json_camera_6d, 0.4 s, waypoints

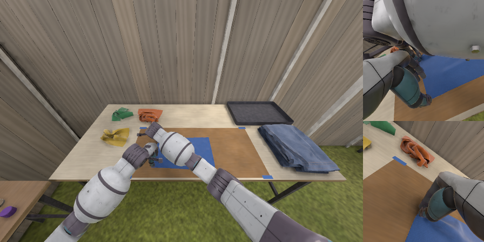R -177 141 932, 0 74 68, 0 -68 74, 0, tips 19 44 154, 26 60 154, 6 61 153. L -169 234 746, 0 74 67, 0 67 -74, 50, tips 21 -22 154, 30 -93 155, 6 -92 154. Base. Head 0 42. Camera 1549, 0 -74 -67
{"right": {"position": [-0.177, 0.141, 0.932], "rotation": [-1.000, -0.003, -0.002, 0.001, -0.676, 0.736], "gripper": 0.000, "thumb": [0.019, 0.044, 0.154], "index": [0.026, 0.060, 0.154], "middle": [0.006, 0.061, 0.153]}, "left": {"position": [-0.169, 0.234, 0.746], "rotation": [1.000, 0.001, -0.003, -0.003, 0.675, -0.738], "gripper": 0.050, "thumb": [0.021, -0.022, 0.154], "index": [0.030, -0.093, 0.155], "middle": [0.006, -0.092, 0.154]}, "base": [0.000, 0.000, 0.000], "head": [-0.001, 0.732]}

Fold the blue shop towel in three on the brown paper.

{"right": {"position": [-0.176, 0.144, 0.935], "rotation": [-1.000, -0.002, 0.001, 0.002, -0.676, 0.737], "gripper": 0.000, "thumb": [0.025, 0.074, 0.143], "index": [0.029, 0.043, 0.147], "middle": [0.007, 0.055, 0.150]}, "left": {"position": [-0.173, 0.241, 0.766], "rotation": [1.000, 0.001, -0.003, -0.003, 0.674, -0.738], "gripper": 0.050, "thumb": [0.021, -0.022, 0.154], "index": [0.030, -0.093, 0.155], "middle": [0.006, -0.093, 0.154]}, "base": [0.000, 0.000, 0.000], "head": [-0.001, 0.731]}
